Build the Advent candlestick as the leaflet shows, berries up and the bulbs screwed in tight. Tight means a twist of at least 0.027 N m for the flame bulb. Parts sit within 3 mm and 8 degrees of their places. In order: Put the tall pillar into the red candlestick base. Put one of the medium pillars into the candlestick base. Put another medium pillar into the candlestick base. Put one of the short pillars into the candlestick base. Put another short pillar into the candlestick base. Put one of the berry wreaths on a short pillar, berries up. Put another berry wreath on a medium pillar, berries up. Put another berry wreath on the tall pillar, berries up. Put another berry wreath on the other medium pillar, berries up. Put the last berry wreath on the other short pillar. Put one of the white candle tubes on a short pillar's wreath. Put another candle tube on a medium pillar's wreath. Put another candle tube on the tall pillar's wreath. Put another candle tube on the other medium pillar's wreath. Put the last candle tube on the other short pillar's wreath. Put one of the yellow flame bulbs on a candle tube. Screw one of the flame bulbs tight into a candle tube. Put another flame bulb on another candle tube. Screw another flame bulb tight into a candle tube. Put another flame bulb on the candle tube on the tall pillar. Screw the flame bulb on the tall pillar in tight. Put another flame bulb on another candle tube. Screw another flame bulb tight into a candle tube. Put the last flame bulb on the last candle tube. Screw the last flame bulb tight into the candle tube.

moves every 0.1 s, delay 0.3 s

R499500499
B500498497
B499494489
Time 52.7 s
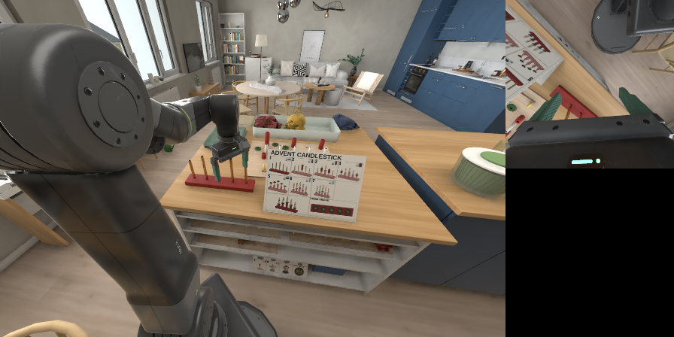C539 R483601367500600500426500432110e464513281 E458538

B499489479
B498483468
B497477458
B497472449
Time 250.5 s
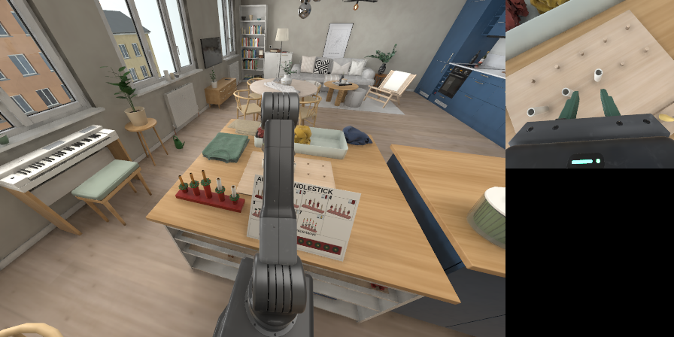C541 R555659454533585541577500436040e520549364 E515540

R510509505
R504509501500501500500
R500505499
R499503499
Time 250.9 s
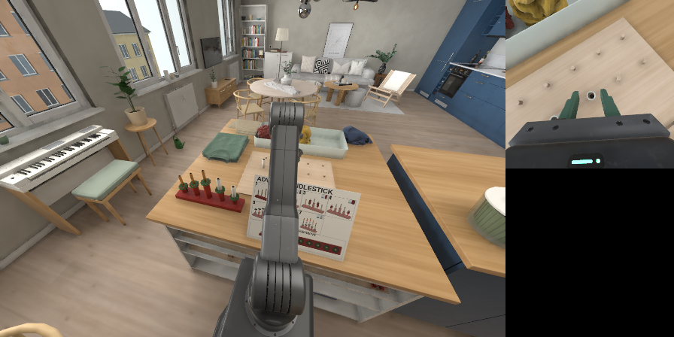C541 R567664462535585539574500433040e526557370 E515540

hold
hold
hold
hold
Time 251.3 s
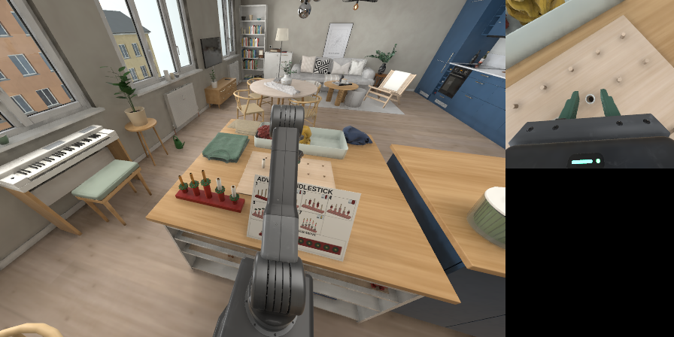C541 R568666462535585539574500432040e527559371 E515540

hold
hold
R499498499
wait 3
R500507499
R500515499
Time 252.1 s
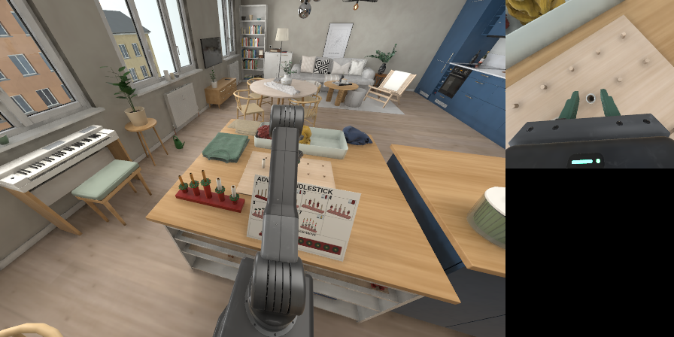C541 R568666462536585539574500432040e527559371 E515540

R501523499
R501526500
R501522500
R500513499
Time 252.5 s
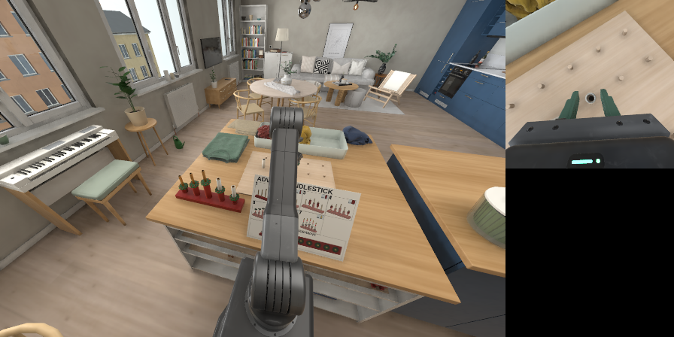C541 R568672462536585539574500432040e527563373 E515540

R500505499
hold
hold
R499499499500500500472
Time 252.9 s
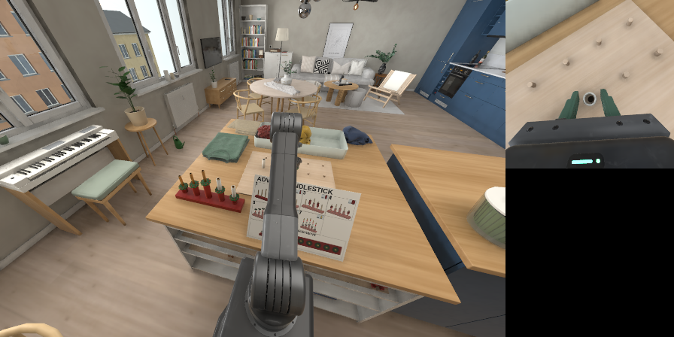C541 R568679462536585539574500432040e528567376 E515540

hold
R500500499
hold
hold
hold
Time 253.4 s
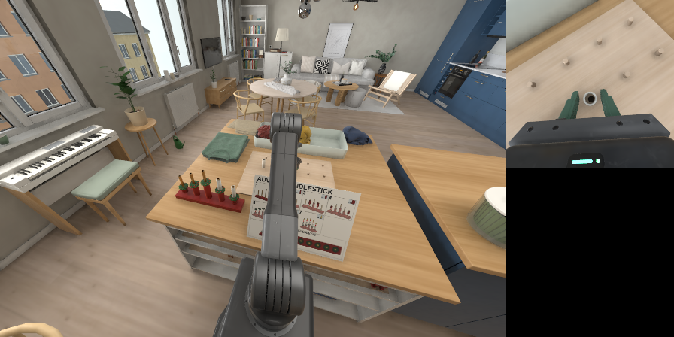C541 R568679463536585539574500432039e528567376 E515540

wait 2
R500495499
R500490499
R499482499
R499477499
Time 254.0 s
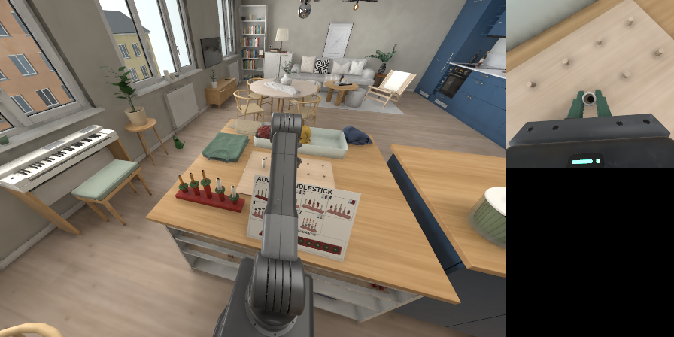C541 R568679462536585539574500432021e528567376 E515540

R499479499
R500485499
R500492499
hold
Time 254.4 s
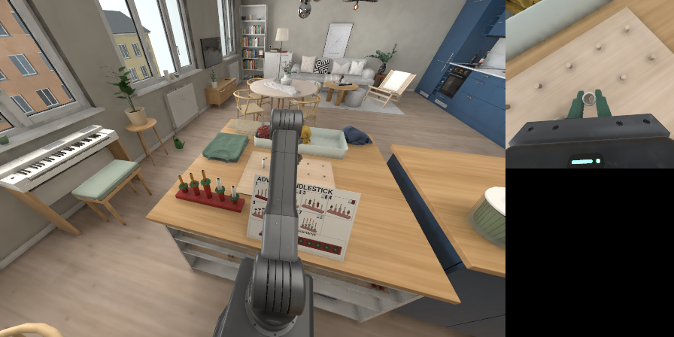C541 R568672462536585539574500432021e527563374 E515540

R500499499
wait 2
R495497496500499500500
R487494493
R475489487500497500500
R465486483500496500500
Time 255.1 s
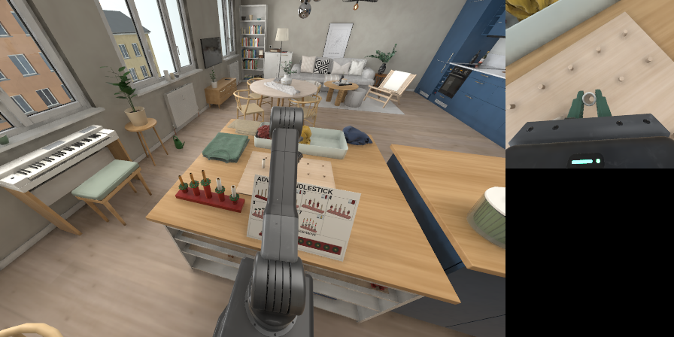C541 R568669463536585539574500432021e527561372 E515540

R457483480500495500500
R453482479500495500500
R453481478500495500500
R454480477500495500500
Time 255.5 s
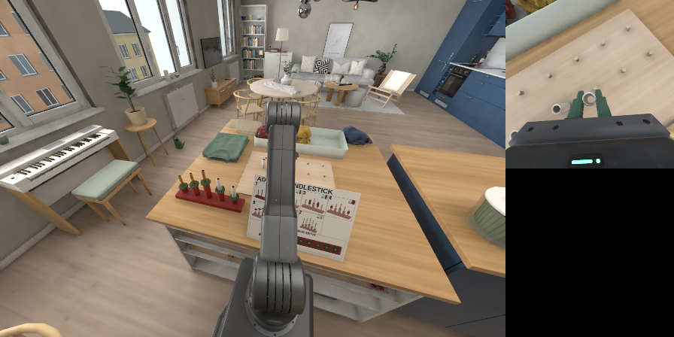C541 R558665458534585540576500435021e522555368 E515540

R454480477500495501500
R453480477500495501500
R453480476500494500500
R452481476500494500500
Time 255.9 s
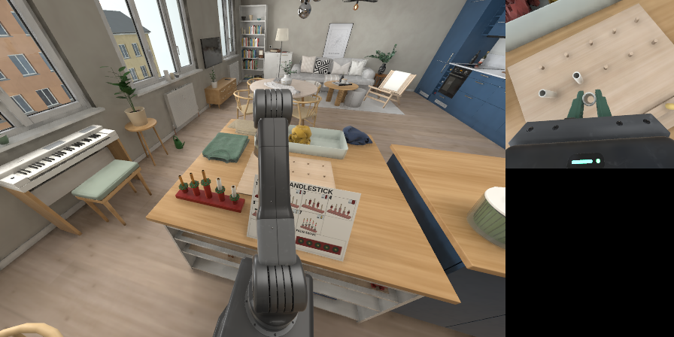C541 R538657449531585543581500441021e513544359 E515540

R452481478499495500500
R452481479499495500500
R452481478500495501500
R452480477500495501500
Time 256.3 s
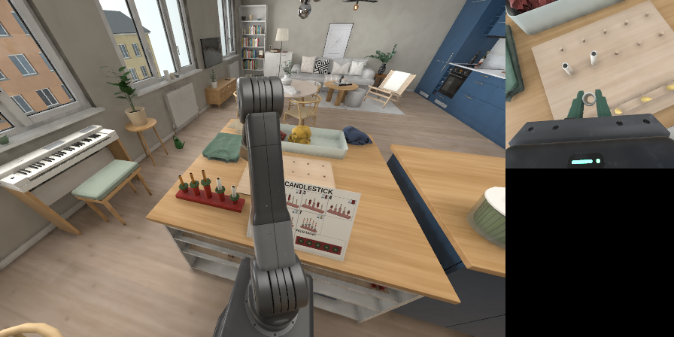C541 R518649439528585546586500448021e504535348 E515540

R452478477500494500500
R452478477500494500500
R452479476500495500500
R451480476499495501500
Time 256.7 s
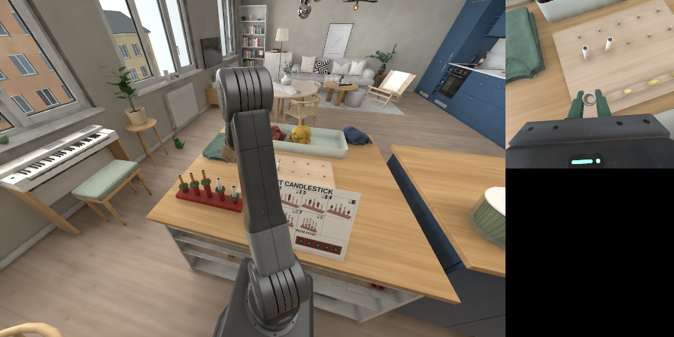C541 R495640428523585548590500456021e495527334 E515540

R451480477499495501500
R452480478500494500500
R453481478500494500500
R454483477500495501500
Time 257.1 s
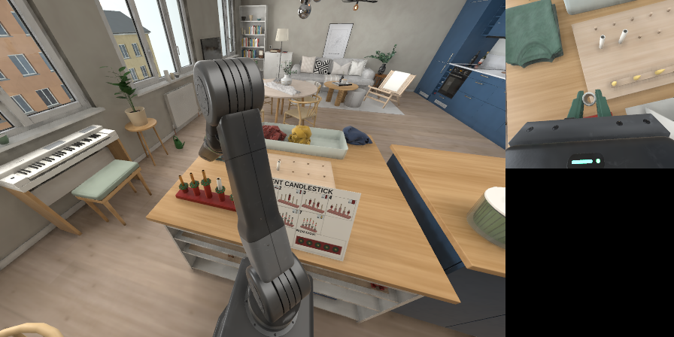C541 R473631418519585549593500463021e490524323 E515540

R457485479500495501500
R462489481500496500500
R471498486499497500500
R481505491499498500500
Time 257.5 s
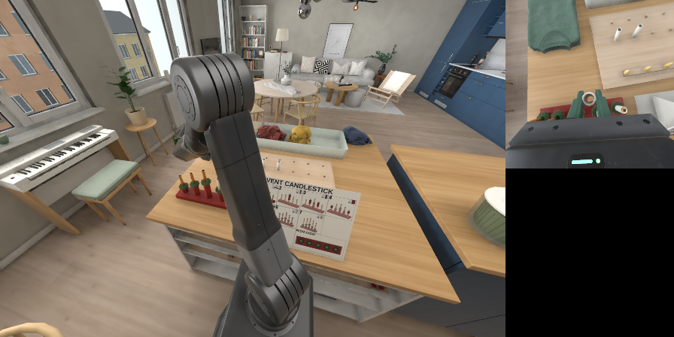C541 R455624410516585551595500470021e487522317 E515540

R491509496
R498508498
R501505499
hold
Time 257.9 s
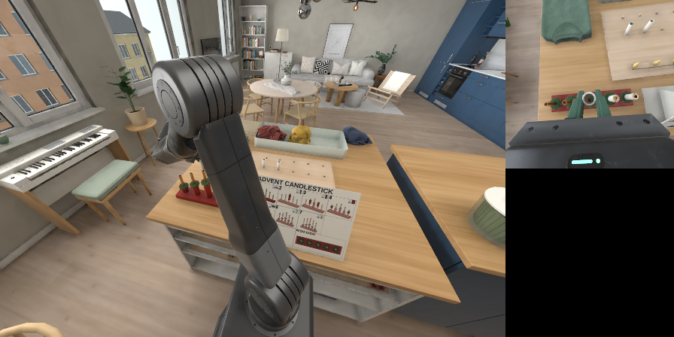C541 R442623403514585551597499474020e482523314 E515540

hold
hold
hold
hold
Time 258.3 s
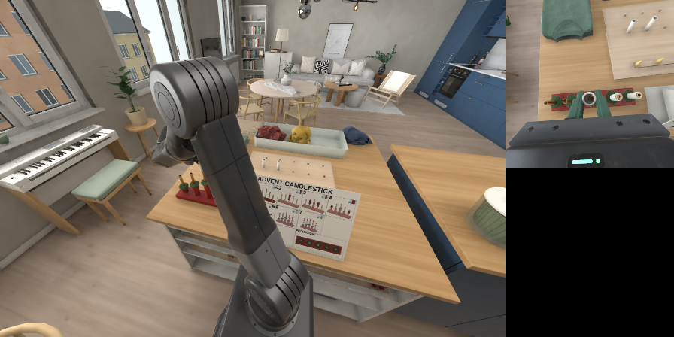C541 R442625403514585551597500475020e481523315 E515540

R502500500
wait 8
R501500500
R501501500
R501504500
R501506500501499500500
R501504500
hold
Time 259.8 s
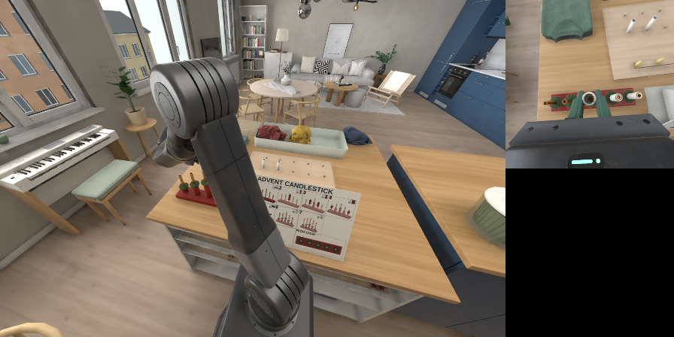C541 R442626403514585551597500475020e481524315 E515540

hold
hold
hold
R501499500
hold
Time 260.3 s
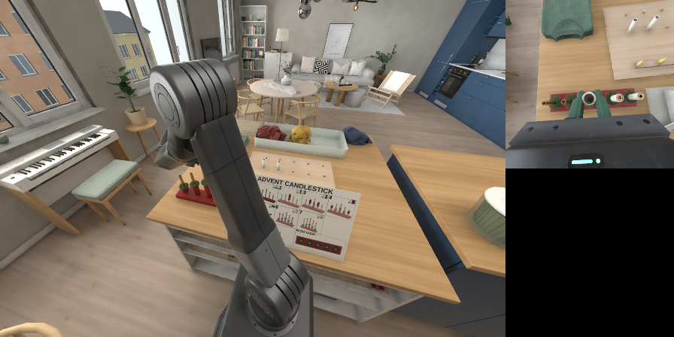C541 R442627404513585551597500475020e480524316 E515540

hold
R501503500
R501509500
R501519500
R500526500
R500528499
R501525498
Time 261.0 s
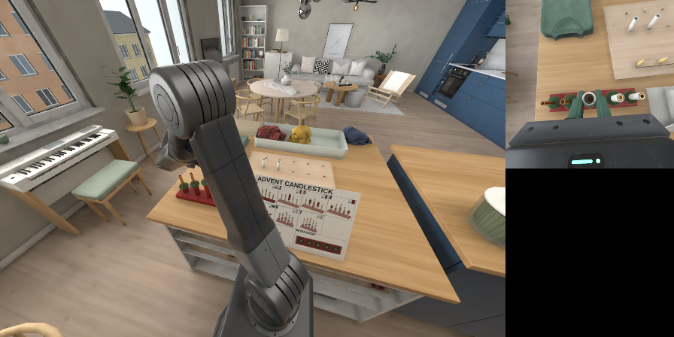C541 R442630404513585551597500475020e480525317 E515540

R501518499
R501511499500500501520
R501504499
hold
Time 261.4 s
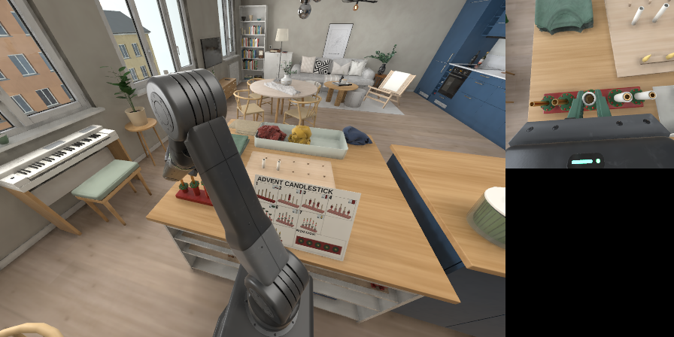C541 R442642403513585552597500475020e475528321 E515540

hold
hold
hold
R501493499
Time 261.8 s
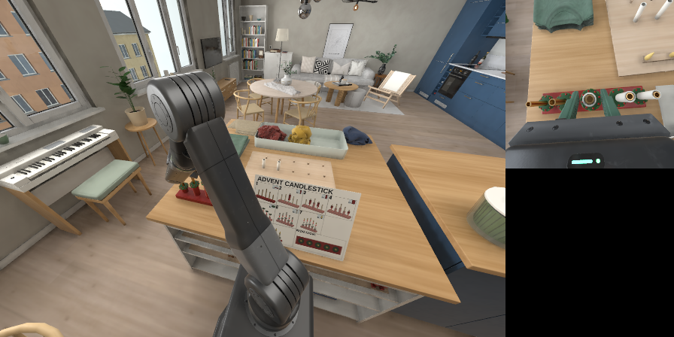C541 R442644403513585552597500475040e474530323 E515540

R502484500
R504470502500501500500
R510462506
R524470514500503500500
R538485522500504500500
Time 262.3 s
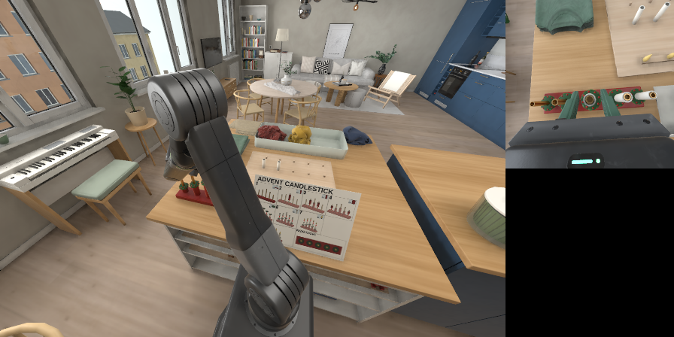C541 R442639404513585551597500475040e475528321 E515540

R545500527500505500500
R547509527500505500500
R548514527500505499500
R548515527500505500500
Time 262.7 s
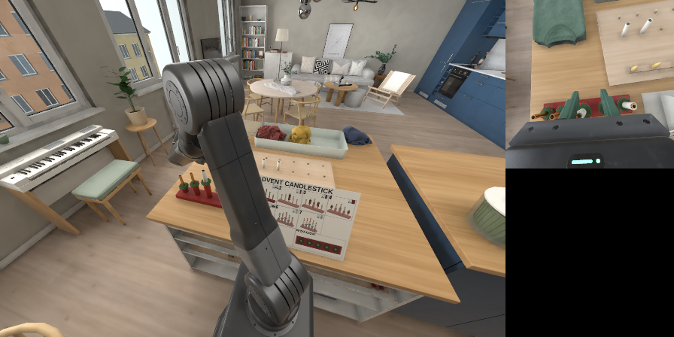C541 R453629411515585551596500471040e483524319 E515540

R547515527501505500500
R548515527501505500500
R547516528500505500500
R547517528500505500500
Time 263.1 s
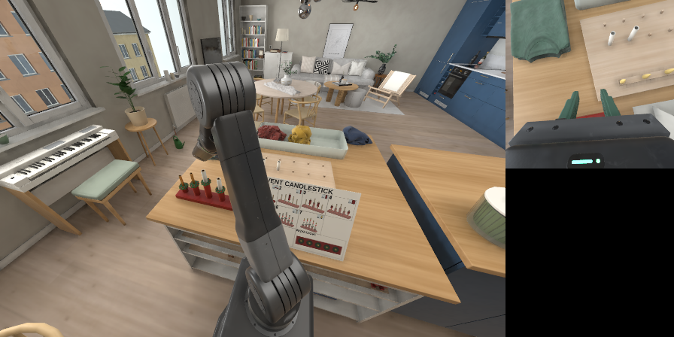C541 R473635423519585549593500464040e488527328 E515540

R547517527501505499500
R547516526501505499500
R547516526500505500500
R547516527500505500500
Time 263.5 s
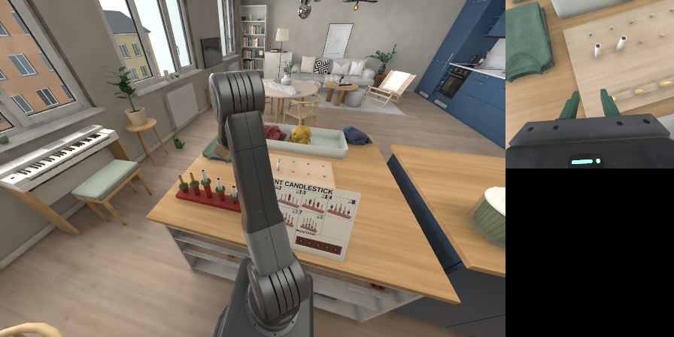C541 R493643436522585547590500457040e493532340 E515540

R545517527501505500500
R543518527501505500500
R544517526501505500500
R545515526501505499500
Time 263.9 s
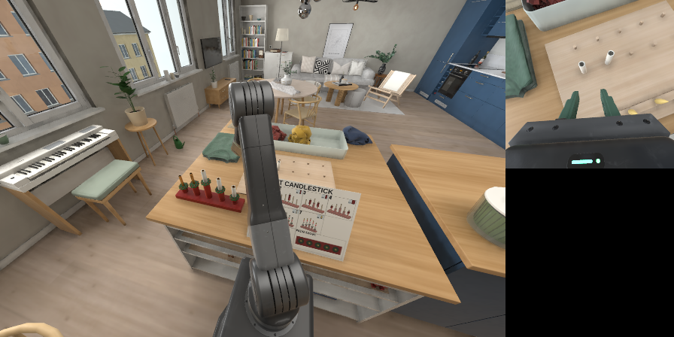C541 R513650448526585545587500450040e500539352 E515540

R542514524500504499500
R538513522500504500500
R530513517501503500500
R523513512501502500500
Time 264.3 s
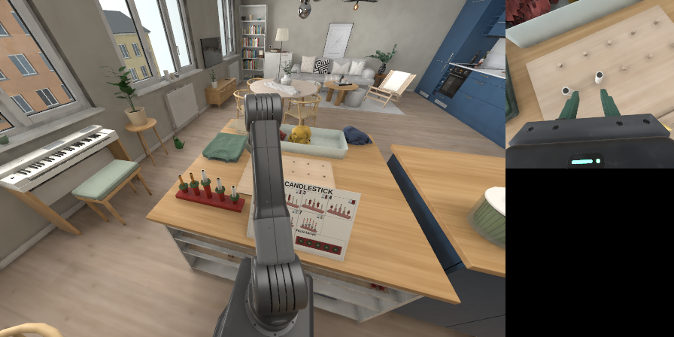C541 R532658460530585544583500444040e508549363 E515540

R512511506
R504509502500501500500
R500506500
hold
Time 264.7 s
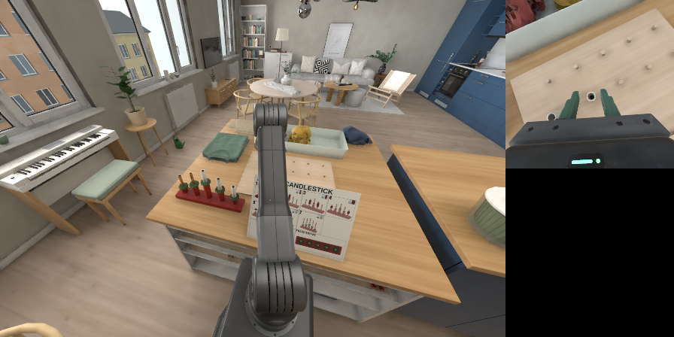C541 R543664467531585543581500441040e514558370 E515540

hold
hold
hold
hold
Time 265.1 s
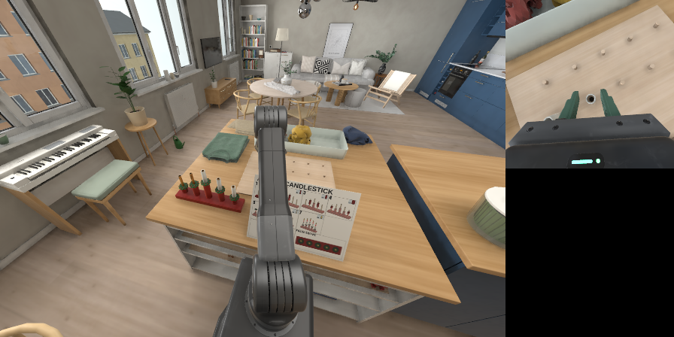C541 R544667468531585542580500441040e515560372 E515540

R500499498
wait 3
R500506499
R500514499
R500522500
R500526500
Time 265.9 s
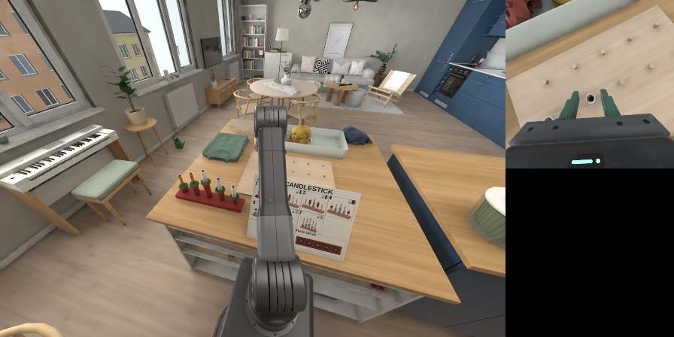C541 R544667468531585542580500441040e515560372 E515540

R500521500
R500513499
hold
R501501499
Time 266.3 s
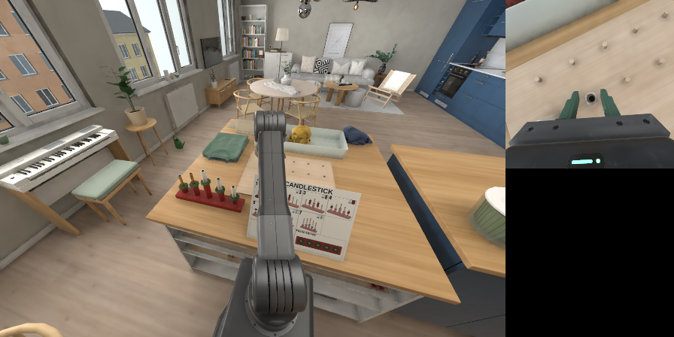C541 R543677468531585542580500440040e515565375 E515540

hold
R501500499500500500472
hold
R500499498
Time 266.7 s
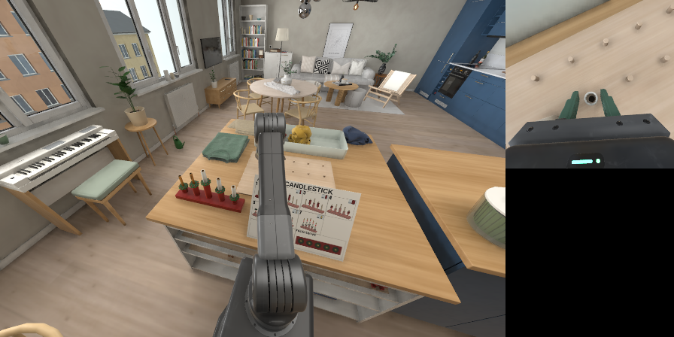C541 R543679468531585542580500441040e515567377 E515540

hold
hold
hold
R500499499501500500491
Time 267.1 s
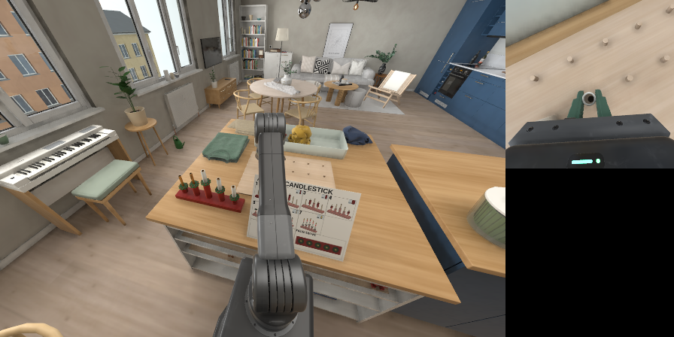C541 R544679468531585542580500440020e515567377 E515540

hold
hold
R500496500
R500491500
R500483499
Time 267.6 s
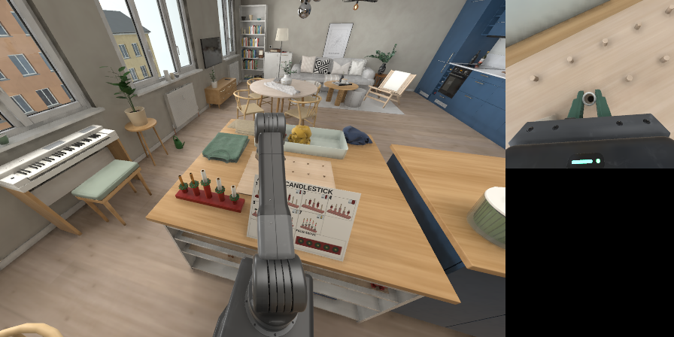C541 R544679468532585543580500440020e515567377 E515540

R500477499
R501479499
R501486498
R501492499
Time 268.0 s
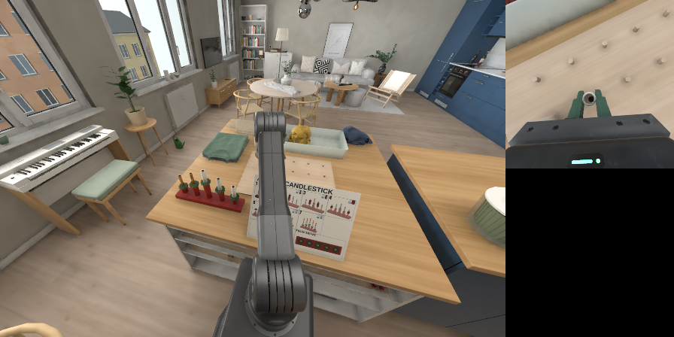C541 R544676468532585543580500440020e515565375 E515540

hold
R500499499
hold
R499499498
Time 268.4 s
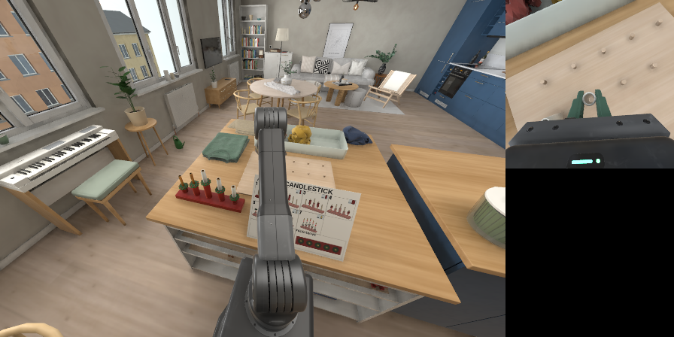C541 R544669468531585543580500441020e515561373 E515540

R495497496500499500500
R488495492
R477491488500498500500
R467488484500497500500
R459485480500496500500
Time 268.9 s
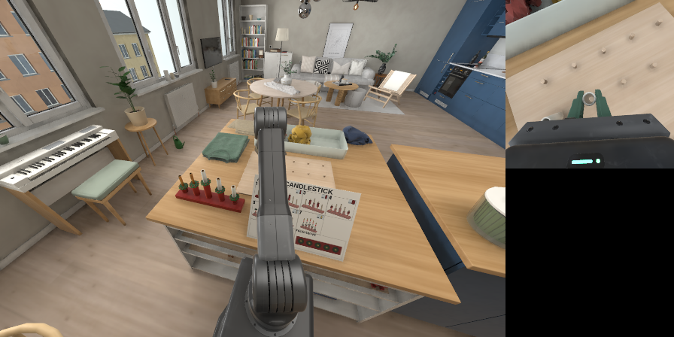C541 R543669467531585543581500441020e514561373 E515540

R455483478500496500500
R453482477500496500500
R454482478499496501500
R454482478499496501500
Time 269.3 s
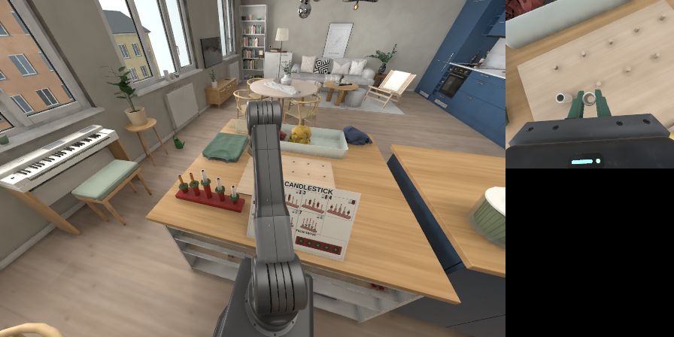C541 R530664461530585544583500444020e508554367 E515540

R455483477500496500500
R455483476500496500500
R455483475500495500500
R454484475500496500500
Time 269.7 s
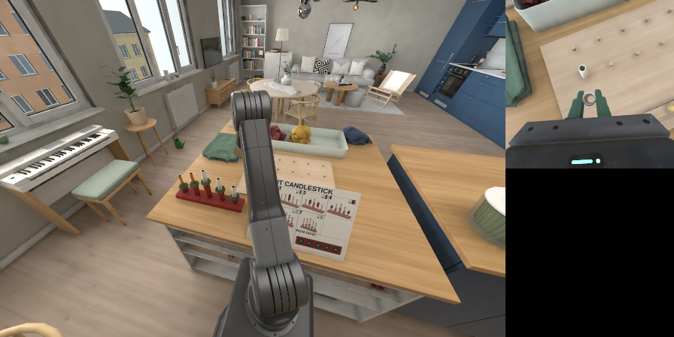C541 R510657452527585546586500449020e499545358 E515540

R454484475500496500500
R454483476499496501500
R454482477499496501500
R454483477500496500500
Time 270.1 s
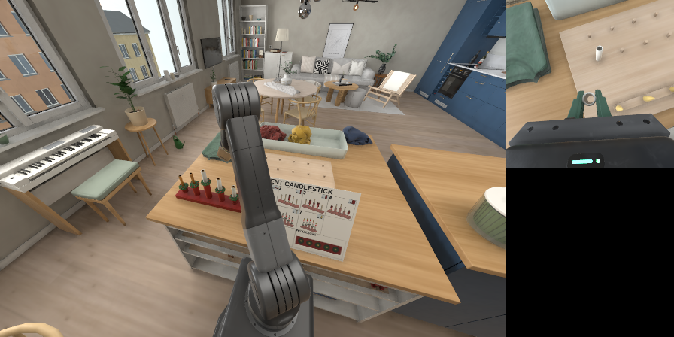C541 R490650441524585548589500455020e491539348 E515540

R454484477500495500500
R454484476500495500500
R454484476500496500500
R455483476500496501500
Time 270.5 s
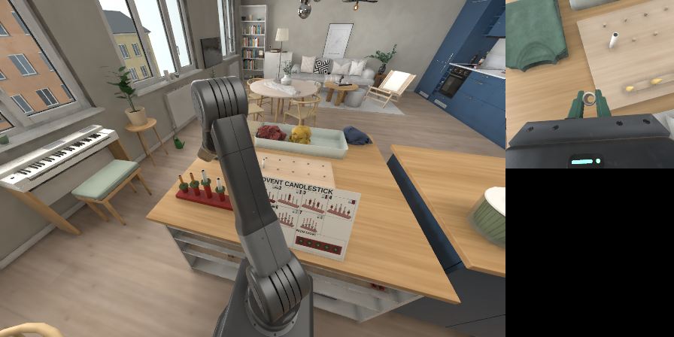C541 R470643432521585549592500460020e483534338 E515540

R456483477500496501500
R457484477500496500500
R457486478500496500500
R460488480500496500500
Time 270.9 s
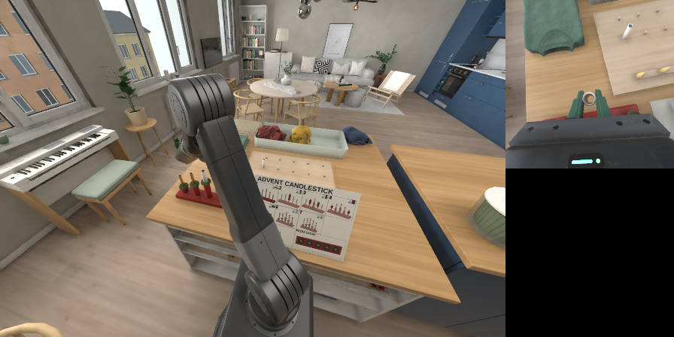C541 R450636421518585550594500467020e477531330 E515540

R465491483499496500500
R474499487
R483506491500498501500
R492509495
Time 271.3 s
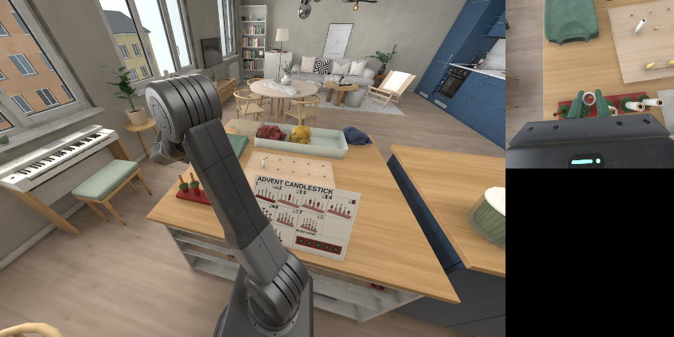C541 R432630412515585551596500472020e472531323 E515540

R499508497
hold
R501501499
hold
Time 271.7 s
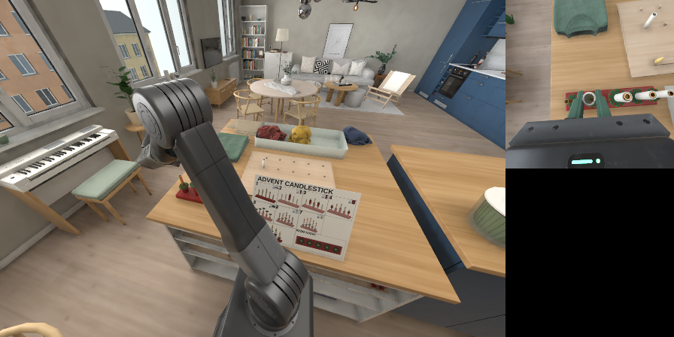C541 R423632408513585551597500475020e468533322 E515540

hold
hold
hold
R502499500
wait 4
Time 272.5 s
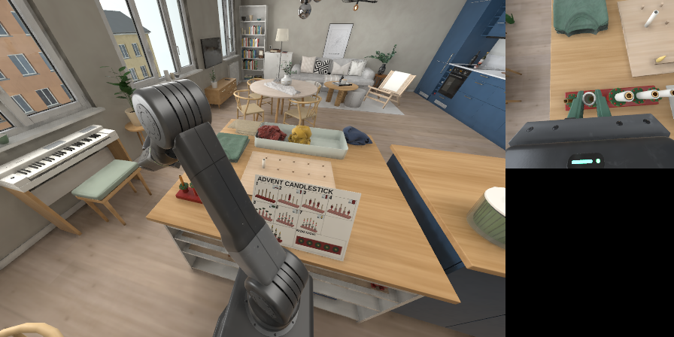C541 R423633408513585551597500475020e467533322 E515540

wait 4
R501500499
R501502499
R502505499
R502507499
R501505499
hold
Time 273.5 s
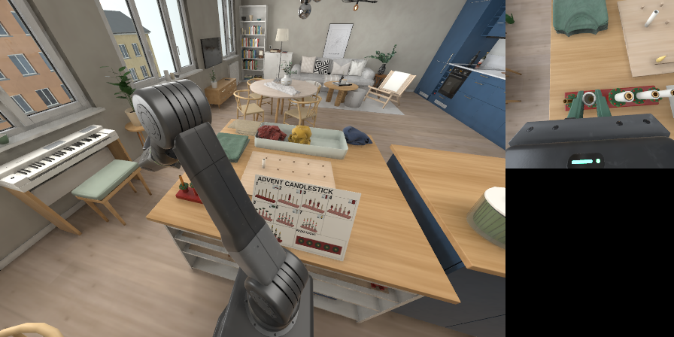C541 R423634408513585551597500475020e467533322 E515540

hold
hold
R501504500
R501510500
R501519500
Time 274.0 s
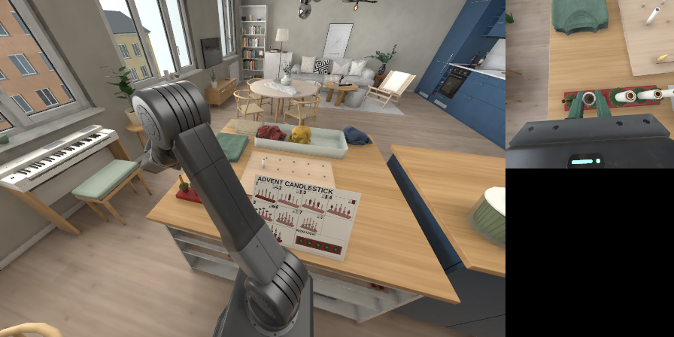C541 R424636408513585551597500475020e467533323 E515540

R501525500
R500527500
R500525500
R501518500
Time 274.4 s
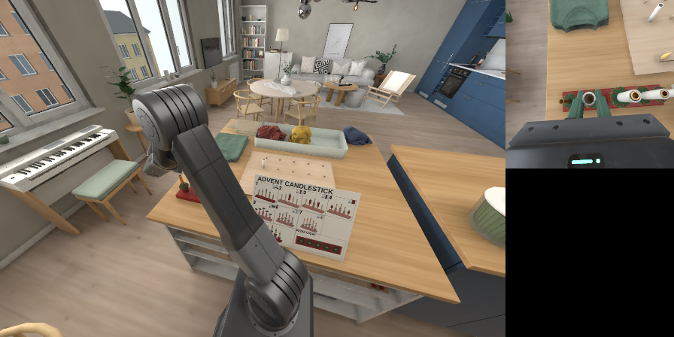C541 R424642408513585551597500475020e465535324 E515540

R501511500500500500520
R501504499
hold
hold
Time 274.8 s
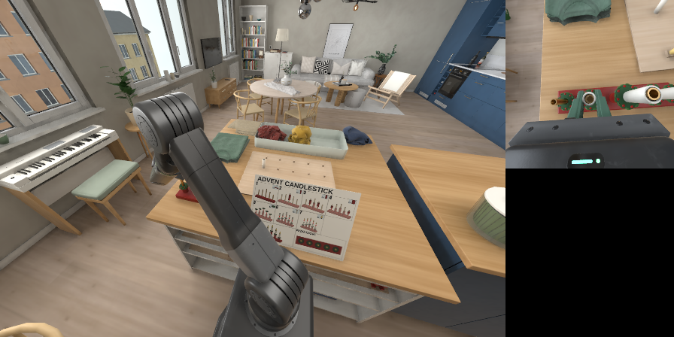C541 R424651408513585551597500475020e461540328 E515540

hold
hold
hold
hold
